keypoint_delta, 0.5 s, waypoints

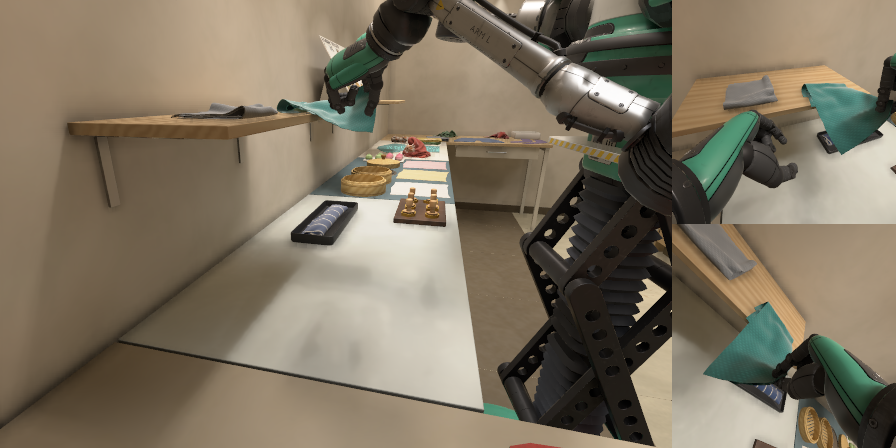R 71 -21 871, -5 96 26, -96 -12 25, 0, tips 12 41 124, 24 48 125, 6 45 63, -10 43 56, -22 42 51. L 32 21 672, 11 80 60, 97 5 -25, 20, tips 15 -23 124, 15 -71 125, 7 -43 74, -10 -41 66, -21 -39 59. Base. Camera 406, 0 33 94, 100 0 0

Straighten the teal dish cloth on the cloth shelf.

R502505496506499503506500504t504515495i495488494m500500500r500500500l500500500 L502504499505499500496499502t500500500i500500500m500500500r500500500l500500500 B500500500
